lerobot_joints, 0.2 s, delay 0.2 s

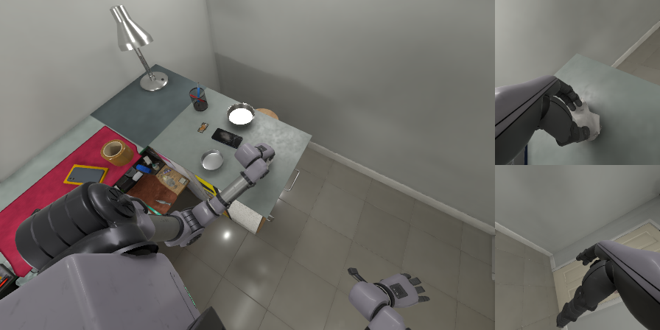R joints 0 15 100 150 50 -154, 534 -364 217, 26 -48 -84, 89 -21 40, 96, tips 15 -12 123, 26 105 124, 5 106 125, -16 106 122, -40 102 103. L joints 3 1 101 -5 -66 10, 507 294 219, 3 0 -100, -99 -16 -3, 40, tips 15 -19 124, 23 -75 125, 5 -75 125, -11 -40 66, -27 -38 60. Torso joints 575. Base. Camera 199 48 967, 28 34 -90, 78 -63 0
{"right_j1.pos": 0.0, "right_j2.pos": 14.9, "right_j3.pos": 100.1, "right_j4.pos": 150.0, "right_j5.pos": 50.3, "right_j6.pos": -154.1, "right_grip.pos": 100, "right_thumb_x.pos": 15.0, "right_thumb_y.pos": -12.0, "right_thumb_z.pos": 123.1, "right_index_x.pos": 25.9, "right_index_y.pos": 105.5, "right_index_z.pos": 124.4, "right_middle_x.pos": 5.0, "right_middle_y.pos": 106.2, "right_middle_z.pos": 125.3, "right_ring_x.pos": -16.1, "right_ring_y.pos": 106.2, "right_ring_z.pos": 121.7, "right_little_x.pos": -39.7, "right_little_y.pos": 102.0, "right_little_z.pos": 103.2, "left_j1.pos": 3.4, "left_j2.pos": 1.2, "left_j3.pos": 101.2, "left_j4.pos": -5.1, "left_j5.pos": -66.1, "left_j6.pos": 9.9, "left_grip.pos": 42, "left_thumb_x.pos": 15.2, "left_thumb_y.pos": -19.3, "left_thumb_z.pos": 124.0, "left_index_x.pos": 23.0, "left_index_y.pos": -74.5, "left_index_z.pos": 125.1, "left_middle_x.pos": 5.0, "left_middle_y.pos": -74.6, "left_middle_z.pos": 125.0, "left_ring_x.pos": -11.3, "left_ring_y.pos": -40.3, "left_ring_z.pos": 65.6, "left_little_x.pos": -27.0, "left_little_y.pos": -37.6, "left_little_z.pos": 59.6, "t1.pos": 574.6, "forward.pos": 0.0, "left.pos": 0.0, "turn_left.pos": 0.0}

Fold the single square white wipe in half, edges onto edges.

{"right_j1.pos": -0.1, "right_j2.pos": 14.9, "right_j3.pos": 100.1, "right_j4.pos": 149.9, "right_j5.pos": 50.3, "right_j6.pos": -154.1, "right_grip.pos": 100, "right_thumb_x.pos": 15.0, "right_thumb_y.pos": -11.9, "right_thumb_z.pos": 123.1, "right_index_x.pos": 25.9, "right_index_y.pos": 105.4, "right_index_z.pos": 124.4, "right_middle_x.pos": 5.0, "right_middle_y.pos": 106.2, "right_middle_z.pos": 125.3, "right_ring_x.pos": -16.1, "right_ring_y.pos": 106.2, "right_ring_z.pos": 121.8, "right_little_x.pos": -39.7, "right_little_y.pos": 102.0, "right_little_z.pos": 103.2, "left_j1.pos": 3.1, "left_j2.pos": 1.5, "left_j3.pos": 100.4, "left_j4.pos": -4.8, "left_j5.pos": -65.0, "left_j6.pos": 10.1, "left_grip.pos": 42, "left_thumb_x.pos": 15.3, "left_thumb_y.pos": -19.1, "left_thumb_z.pos": 124.0, "left_index_x.pos": 23.2, "left_index_y.pos": -74.8, "left_index_z.pos": 125.0, "left_middle_x.pos": 5.0, "left_middle_y.pos": -74.6, "left_middle_z.pos": 124.9, "left_ring_x.pos": -11.5, "left_ring_y.pos": -40.4, "left_ring_z.pos": 65.0, "left_little_x.pos": -27.1, "left_little_y.pos": -37.6, "left_little_z.pos": 59.7, "t1.pos": 574.6, "forward.pos": 0.0, "left.pos": 0.1, "turn_left.pos": 0.0}
